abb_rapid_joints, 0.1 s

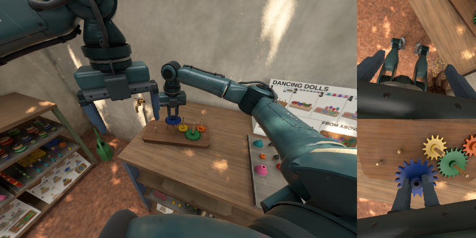R joints 84 34 -75 82 84 -101 62, 533 -183 146, 0 0 -100, -26 -97 0, 21. L joints 110 12 -75 97 -68 106 -89, 352 -14 311, 0 0 -100, 0 -100 0, 110. Torso joints 407. Base. Camera 109 -33 487, 72 -30 -62, -39 -92 0
T_ROB_R: MoveAbsJ [84.3,33.9,-75.3,82.1,83.8,-100.7,62.1], vmax, fine, tool0;
T_ROB_R: g_MoveTo 20.6;
T_ROB_L: MoveAbsJ [109.7,11.7,-74.9,96.8,-67.7,105.7,-89.2], vmax, fine, tool0;
T_ROB_L: g_MoveTo 110.0;
Set_torso [407.2];
Set_base [0.0,0.0,0.0];

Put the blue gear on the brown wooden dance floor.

T_ROB_R: MoveAbsJ [84.0,33.9,-75.4,82.3,83.6,-100.5,62.4], vmax, fine, tool0;
T_ROB_R: g_MoveTo 14.7;
